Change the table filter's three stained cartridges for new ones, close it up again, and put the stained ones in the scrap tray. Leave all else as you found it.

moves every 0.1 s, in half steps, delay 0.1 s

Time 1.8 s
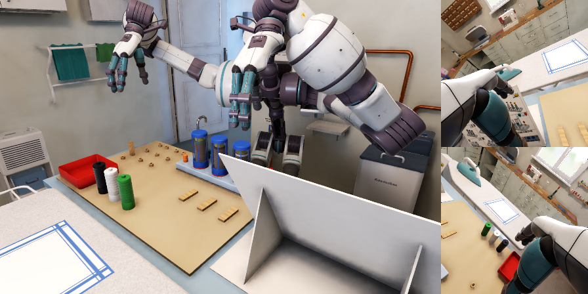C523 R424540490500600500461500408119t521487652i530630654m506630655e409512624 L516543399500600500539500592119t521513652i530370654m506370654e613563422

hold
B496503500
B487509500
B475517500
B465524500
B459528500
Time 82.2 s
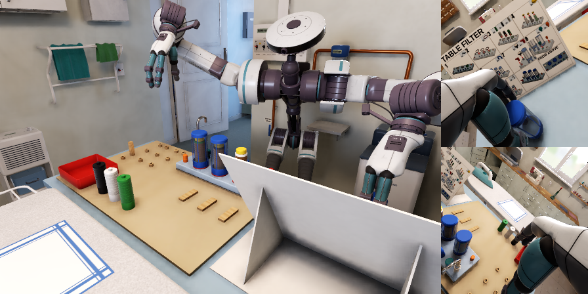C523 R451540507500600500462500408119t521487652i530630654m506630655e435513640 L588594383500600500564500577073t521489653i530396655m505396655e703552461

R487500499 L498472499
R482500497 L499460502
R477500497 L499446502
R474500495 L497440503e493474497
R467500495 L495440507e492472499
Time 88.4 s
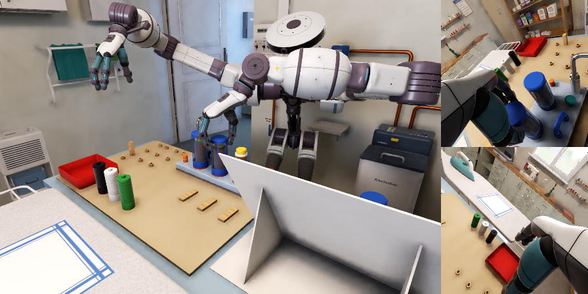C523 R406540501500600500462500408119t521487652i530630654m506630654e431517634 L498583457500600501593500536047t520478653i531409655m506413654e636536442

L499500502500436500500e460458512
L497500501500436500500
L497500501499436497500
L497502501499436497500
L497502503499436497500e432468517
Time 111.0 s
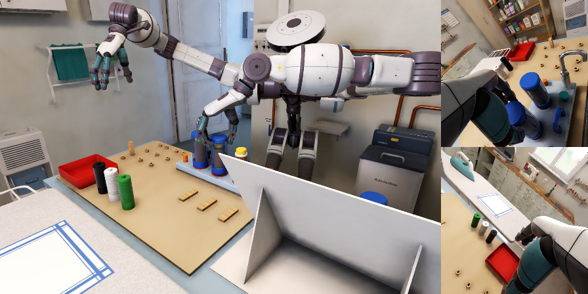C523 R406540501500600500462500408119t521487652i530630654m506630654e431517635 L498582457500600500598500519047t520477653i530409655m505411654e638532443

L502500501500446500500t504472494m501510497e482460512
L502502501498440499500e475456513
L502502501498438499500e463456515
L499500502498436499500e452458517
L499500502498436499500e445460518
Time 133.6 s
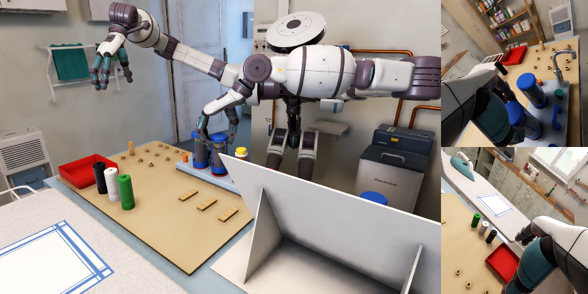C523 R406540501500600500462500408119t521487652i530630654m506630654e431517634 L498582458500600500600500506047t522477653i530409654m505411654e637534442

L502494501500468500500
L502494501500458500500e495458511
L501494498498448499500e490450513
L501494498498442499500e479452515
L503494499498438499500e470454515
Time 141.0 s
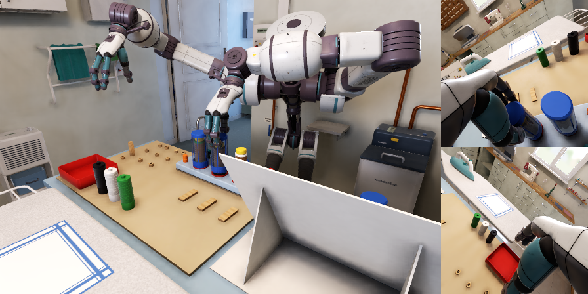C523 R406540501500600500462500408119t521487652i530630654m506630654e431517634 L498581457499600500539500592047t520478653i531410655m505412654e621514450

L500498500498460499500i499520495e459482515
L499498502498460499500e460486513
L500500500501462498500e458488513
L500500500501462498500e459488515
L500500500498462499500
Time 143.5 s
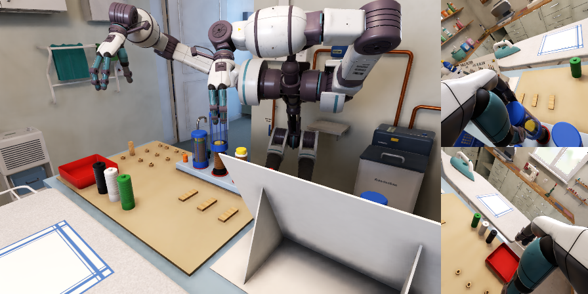C523 R406540501500600500462500408119t521487652i530630654m506630654e431517635 L498560457500600500503500600047t522479653i530410655m506412654e611502458

L500448500499524502500
L500450500500522500500
L499454497502522501500e520506493
L505458493502522501500e522522483
L520470483500518500500e535524480
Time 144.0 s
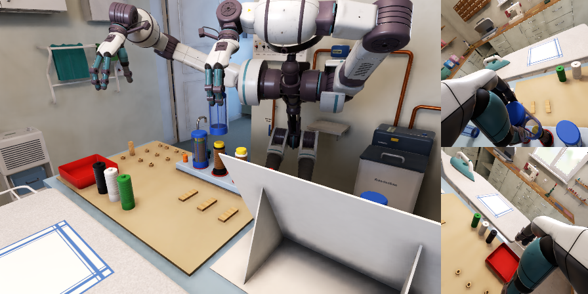C523 R406540501500600500462500408119t521487652i530630654m506630654e431517634 L498546457500600500525500597047t522479653i530410655m506412654e617500457

L537484470500514500500e548518483
L554494460500512500500e567520485
L564502451502510501500e579524483
L568504446502510501500t501477496e582526485
L570506443500510500500e582528487
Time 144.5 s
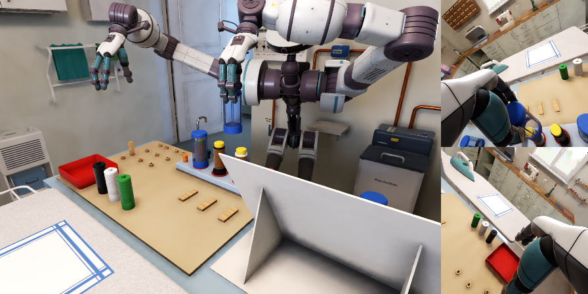C523 R406540501500600500462500408119t521487652i530630654m506630654e431517634 L511543447500600500537500593047t522479653i530410655m506412654e632506452

L568506442500510500500e580530490
L565502443500510500500e578530496
L569502444500510500500e577530498
L573502444500510500500e578530500
L573500444500510500500e574528505
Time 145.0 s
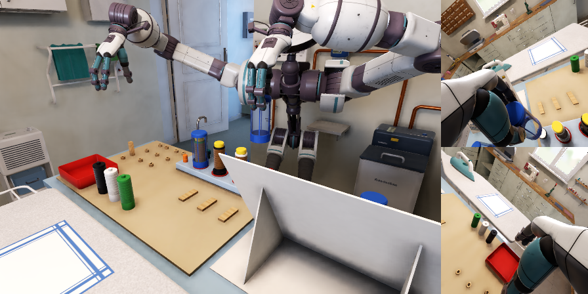C523 R406540501500600500462500408119t521487652i530630654m506630654e431517635 L530544431500600500547500589047t521479653i530410655m506412654e654515450

L571504445500510500500e567532506
L566502446500510500500e562530507
L565504445500510500500e560528508
L565504443500510500500e556526511
L567506444500510500500e554528512
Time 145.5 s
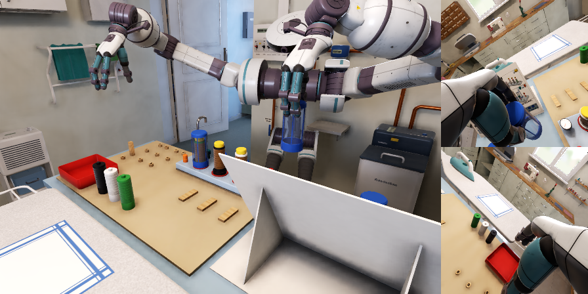C523 R406540501500600500462500408119t521487652i530630654m506630654e431517635 L549546416500600500555500583047t521479653i530410655m506412654e672523452

L566506446500510500500e549528512
L561510448500510500500e543526512
L551520456500510500500e537526509
L538530466500508500500
L530538476500504500500
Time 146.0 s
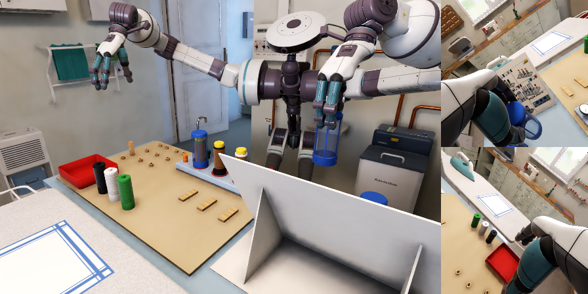C523 R406540501500600500462500408119t521487652i530630654m506630654e431517635 L565549402500600500563500578047t521479653i530410655m506412654e685530455

L522546483
L515548489
L510554491
L504558495e512518503
L498562499
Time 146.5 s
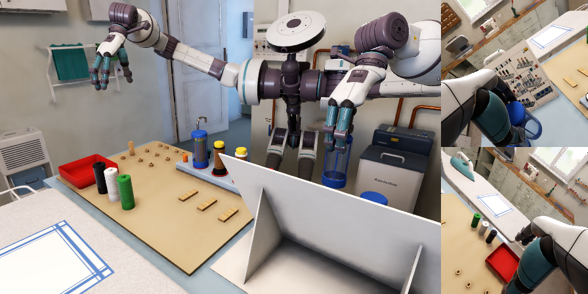C523 R406540501500600500462500408119t521487652i530630654m506630654e431517635 L570563398500600500564500577047t521479653i530410655m506412654e691538456

L499562502
L502564501
L501564503
L501562503e508518501
L499552502
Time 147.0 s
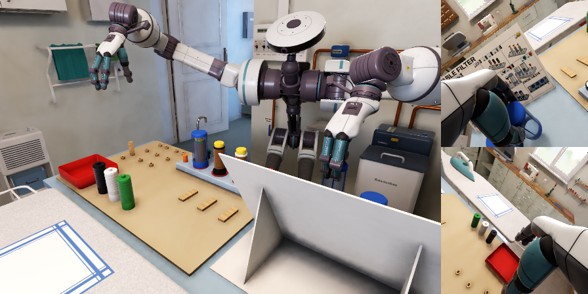C523 R406540501500600500462500408119t521487652i530630654m506630654e431517634 L569581399500600500564500577047t521479653i530410655m506412654e694545456

L498538499500502500500
L500530500
L501522498
L501518498
L501516498
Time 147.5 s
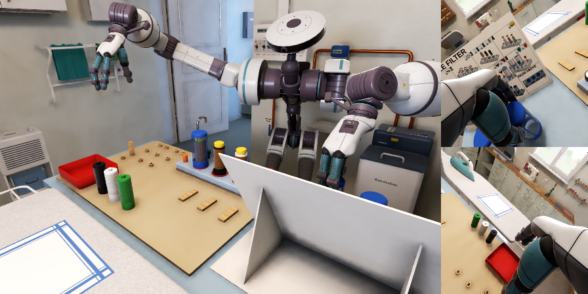C523 R406540501500600500462500408119t521487652i530630654m506630654e431517635 L569590398500600500564500577047t521479653i530410655m506412654e695548456

L500514500
L500512500
Lt500477496m500506499
hold
L500500500
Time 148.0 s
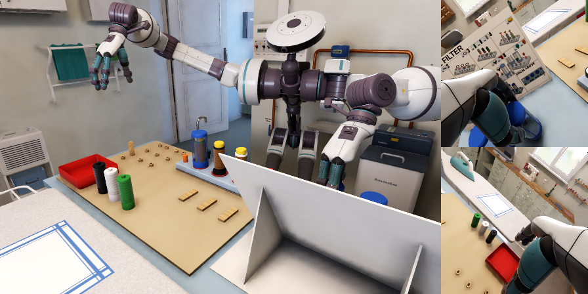C523 R406540501500600500462500408119t521487652i530630654m506630654e431517635 L569593398500600500564500577047t520478653i530410655m506412655e695550456

L500500500
Lt502483497i500512498m500506498
Lt501494499i500504499m500502499
Lt500501500i500499500m500499500
hold
Li500499500m500499500
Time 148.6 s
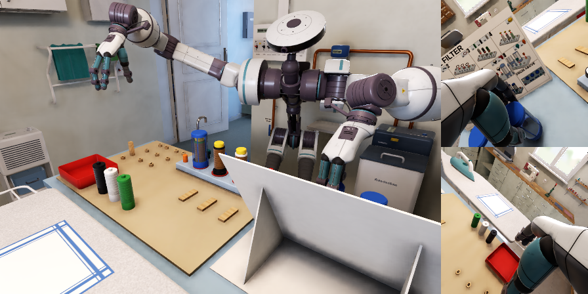C523 R406540501500600500462500408119t521487652i530630654m506630654e431517635 L569593398500600500564500577050t520480653i530409655m505411655e695550456

Lt500501500m500499500
Lt500502500i500497500m500497500
Lt501506500i500493500m500492500
Lt501507500i500491500m500489500
Lt501508500i500491500m501489500
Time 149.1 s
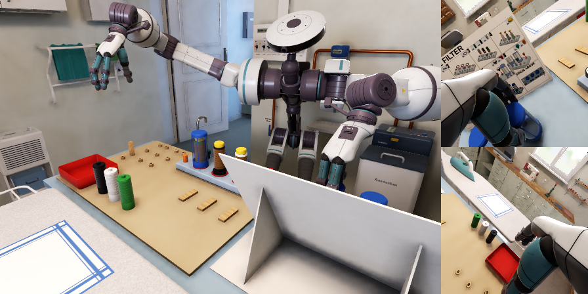C523 R406540501500600500462500408119t521487652i530630654m506630654e431517635 L569593398500600500564500577057t520483653i530405655m505406655e695550456

Lt501504500m501493499
Lt501501500
hold
L500494500
L500486500t500499500
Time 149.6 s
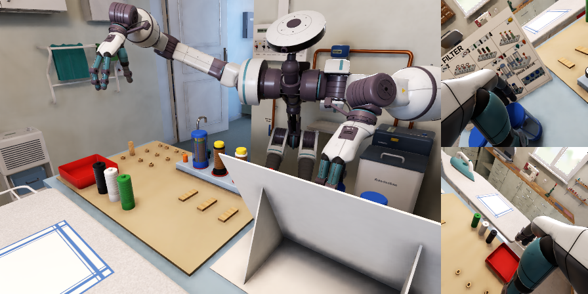C523 R406540501500600500462500408119t521487652i530630654m506630654e431517635 L569593398500600500564500577073t521489653i530396655m506395654e695550456

Re500502500 L501474498e497484501
L500462500
L499446502
L498438504
L492442508
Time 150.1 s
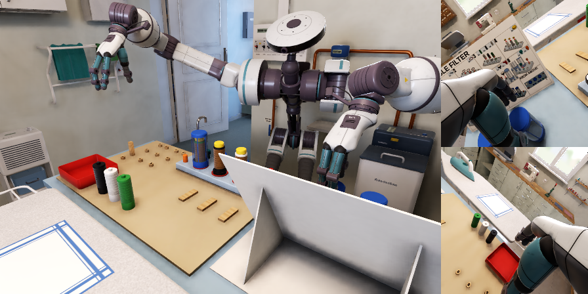C523 R406540501500600500462500408119t521487652i530630654m506630654e431517635 L569584398500600500564500577073t521488653i530396655m506395654e694546456

L485450509e486474496
L477458514500508500500
L470468520500518500500
L457478534500528500500
L446488547500534500500
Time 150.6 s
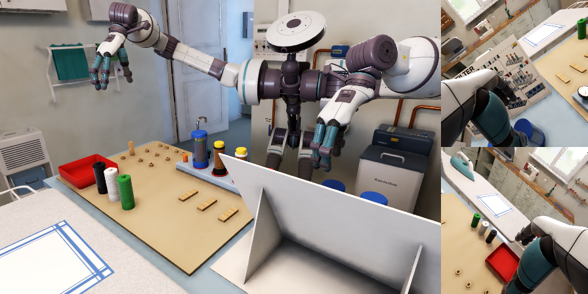C523 R406540501500600500462500408119t521487652i530630654m506630654e431517635 L565572402500600500569500572073t521488653i530396655m506395654e690541455

L439494552500536500500e466496483
Re500500500 L434498553500536500500e461494484
L430498553502536501500e454496481
L429502555502536501500e450504479
L431496556502534501500e449498481
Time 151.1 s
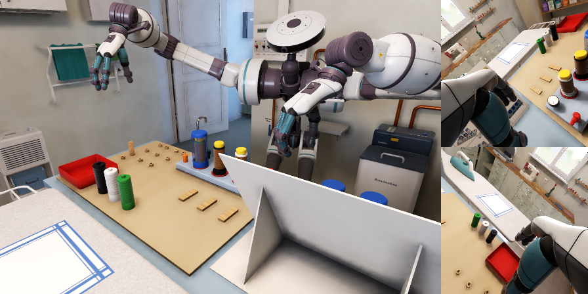C523 R406541502500600500462500408119t521487652i530630654m506630654e431517634 L548570416500600500589500545073t521488653i530396655m506395654e680541450

L436500560502534501500
L435498562500536500500
L432498558500536500500
L429496555502536501500e434502481
L429498555502536501500e433500485
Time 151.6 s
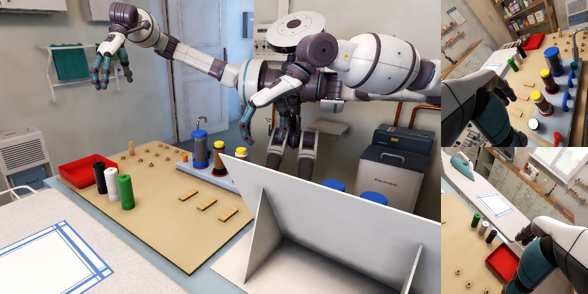C523 R406540501500600500462500408119t521487652i530630654m506630654e431517634 L530569432500600499599500513073t521488653i530396655m506395654e665541445

L430496557502536501500e426500486
L430492562502536501500
L430494562500534500500
L432498558500534500500
L430498557502536501500e419506496
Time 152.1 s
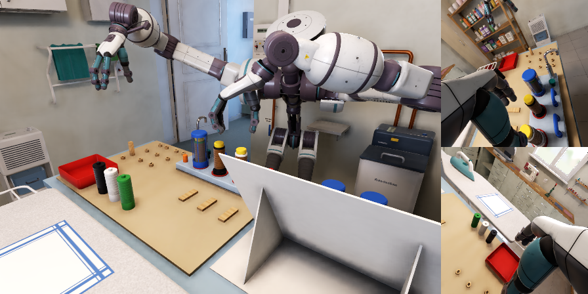C523 R406540501500600500462500408119t521487652i530630654m506630654e431517634 L510567448500600500598500479073t521488653i530396655m506395654e644542441

L433500556500536500500
L433498556500536500500
L432498554500534500500
L433500550500532500500e413506511
L442504545500530500500e423504513
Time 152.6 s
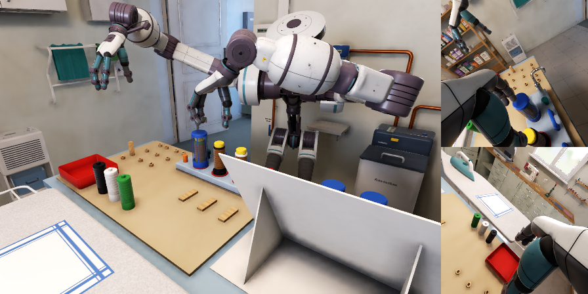C523 R406540501500600500462500408119t521487652i530630654m506630654e431517634 L492567463500600500585500447073t521488653i530396655m506395654e619544441

L459510535500524500500e443508511
L475516524500516500500e465514507
L486524512e484516502
L495530507e498516499
L499536502e508520497
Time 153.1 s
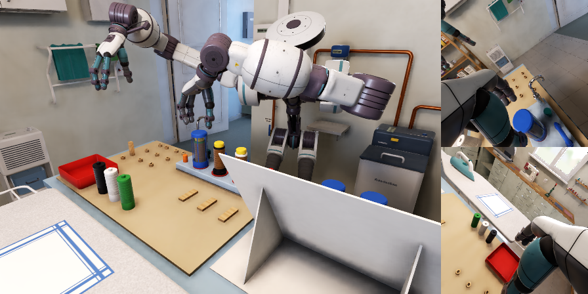C523 R406540501500600500462500408119t521487652i530630654m506630654e431517634 L481570472501600500573499432073t521488653i530396655m506395654e605547444

L500540500e508522497
L501542498e506524496
L501534498e508520497
L503528499e508518497
L502516501e505508498
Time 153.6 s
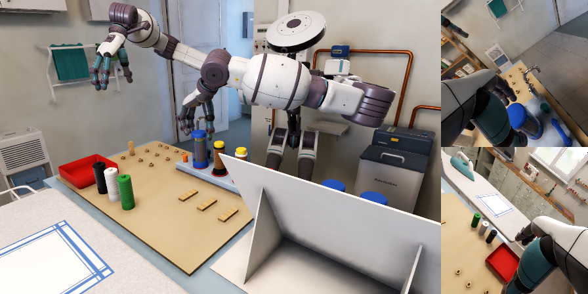C523 R406540501500600500462500408119t521487652i530630654m506630654e431517635 L481581472501600500574499432073t521488653i530396655m506395654e606552443

L502510501e503506499
Le500502500
hold
hold
Lt500498500i500501500m500502500
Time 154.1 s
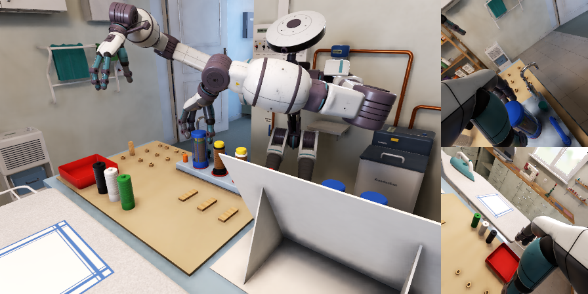C523 R406540501500600500462500408119t521487652i530630654m506630654e431517635 L482583472500600500573500432073t521488653i530396655m506395654e606554443

L498500499t500495500i500504500m500505500
hold
L498502499t500496500i500505500m500504500
Lt500494500
Lt500501500i500501500
Lt500498500i500503500m500501500
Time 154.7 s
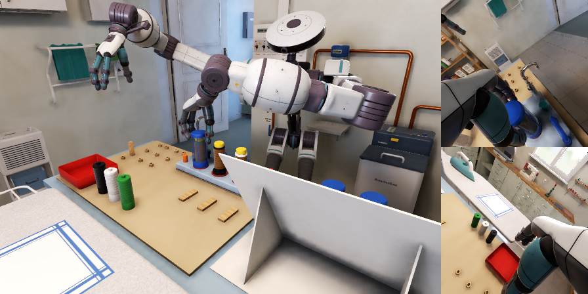C523 R406540501500600500462500408119t521487652i530630654m506630654e431517635 L481583472500600500574500432061t521482653i530401655m506401654e606554443

Lt501490499i500509499m500505500
Lt500497500i500503500m500503500
Lt500497500i500501500m500505500
Lt500502500m500505500
L500498500502494501500
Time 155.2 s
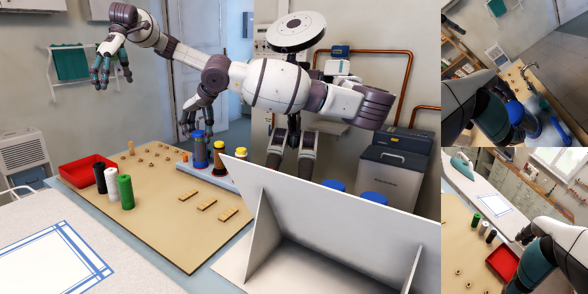C523 R406540501500600500462500408119t521487652i530630654m506630654e431517635 L481583472500600500574500432053t522478653i530405655m506405654e606554443

L500498500502484501500m500501500
L500500500500474500500t500489499i500507499m500502499
L500500500499468502500t501478496i499514497m500506498e530474495
L500498500499458502500t502471494i499518496m500508498
L499498502500450500500
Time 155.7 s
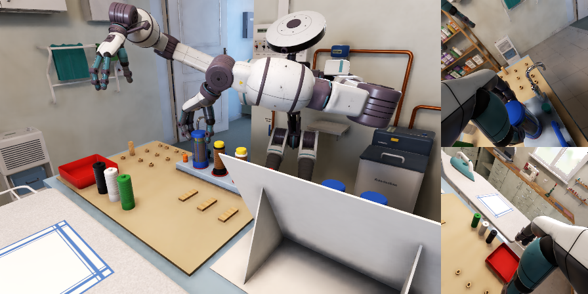C523 R406540501500600500462500408119t521487652i530630654m506630654e431517634 L481583472500600500584500446049t521477653i530407654m506409654e610551442

L500498500500444500500t503472494i499519496m500509498
L500498500499440502500t504472494
L500498500499438502500m500508498e520436509
L499498502499438502500
L499498502499438502500
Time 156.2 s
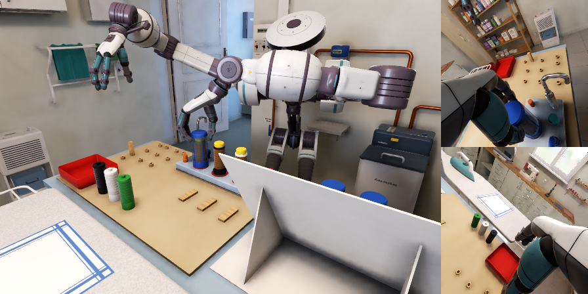C523 R406540501500600500462500408119t521487652i530630654m506630654e431517635 L481583472500600500600500497047t521477653i530408654m506411654e618538443

L497498501500438500500
L497498501500438500500e475452518
L497498501498438499500e467450521
L497498501498438499500e458456522
L497498501498438499500e453460524
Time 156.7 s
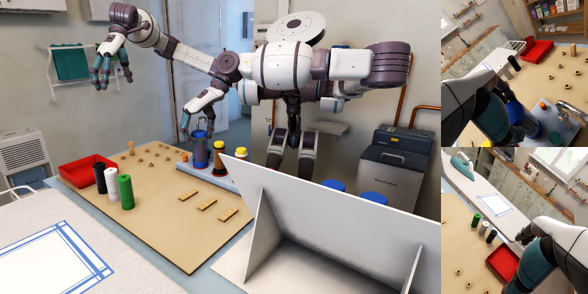C523 R406540501500600500462500408119t521487652i530630654m506630654e431517634 L481583472500600501585500553047t521477653i530408654m505411654e613524447

L498500499498438499500e448464526
L498498499498438499500e443468528
L498498499498438499500e439472531
L498500499499438497500e437478532
L498500499499436497500e434482533
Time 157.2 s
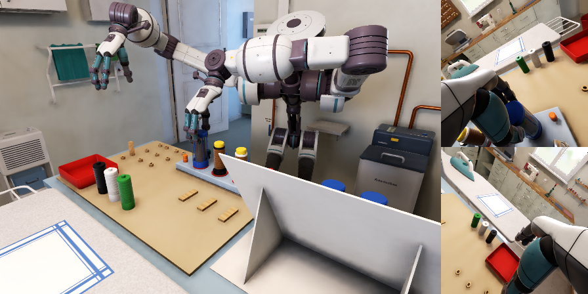C523 R406540501500600500462500408119t521487652i530630654m506630654e431517634 L481583472499600501542500591047t520477653i530409654m505411654e600516453

L498500499499436497500e435486531
L498500499499438497500e437492530
L498502499499438497500e440498529
L498500499499442497500t505471493e444504529
L498500499499446497500e451506525
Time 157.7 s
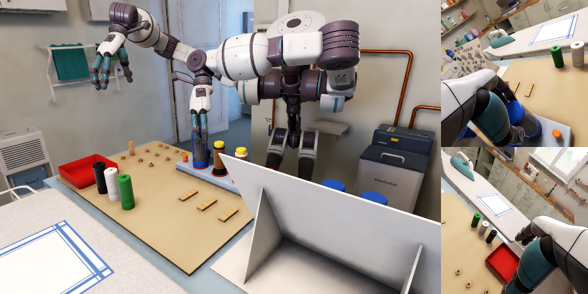C523 R406540502500600500462500408119t521487652i530630654m506630654e431517635 L481583472499600500484500599047t520477653i530409654m505411654e585513461

L498500499501454498500e459508520
L497502497501462498500
L498500499501470498500
L496500498501480498500
L496500498501490498500
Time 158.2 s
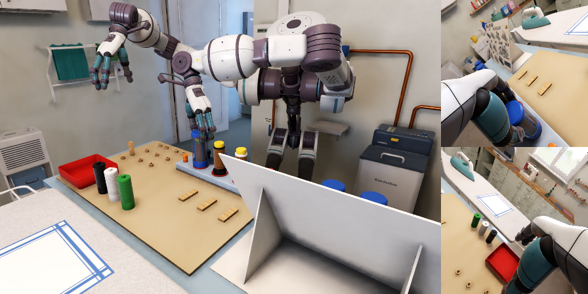C523 R406540502500600500462500408119t521487652i530630654m506630654e431517634 L481583472499600499446500584047t519477653i530409654m505411654e575515466

Lt507471493
hold
hold
Lt504485498i500509499m501504499
Lt499500500i500501500m500501500
Lt500501500i500499500m500499500
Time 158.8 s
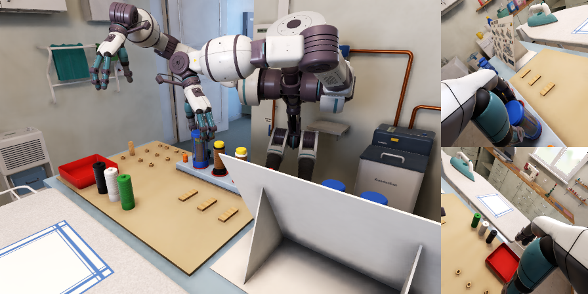C523 R406540501500600500462500408119t521487652i530630654m506630654e431517634 L481583472499600499443500582047t519477653i530408654m505410654e574516466

hold
Lt501500500i500499500m500499500
Lt501500500i500499500m500499500
Lt501504500i500495500m500495500
Lt502507500i500493500m501490500
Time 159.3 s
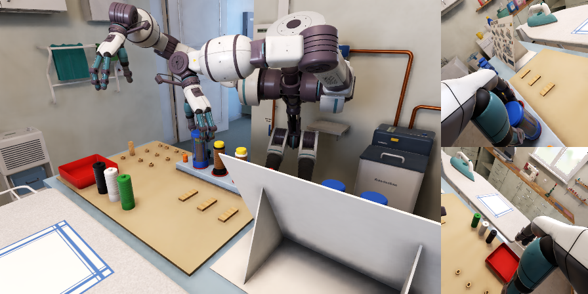C523 R406540501500600500462500408119t521487652i530630654m506630654e431517634 L481583472500600499443500582052t518480653i530406654m505408654e574516466

Lt502505500m501492500
Lt502502500i500498500m501496500
hold
Lt501499500m500501500
L500500500500506500500
L500500500500520500500
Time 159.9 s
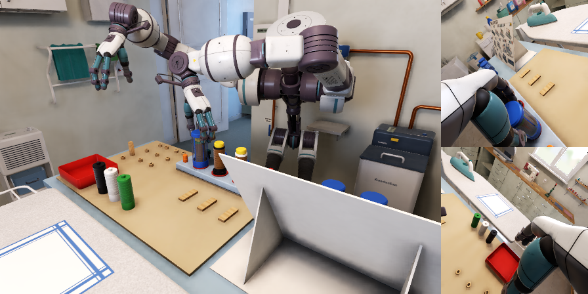C523 R406540501500600500462500408119t521487652i530630654m506630654e431517634 L481583472500600500443500582064t521484653i530400654m506400654e574516466

L503500499500536500500
L503500499500552500500e541486480
L501500498500568500500e557486474
L500500500502582501500e571494465
L500500500502590501500e585506458
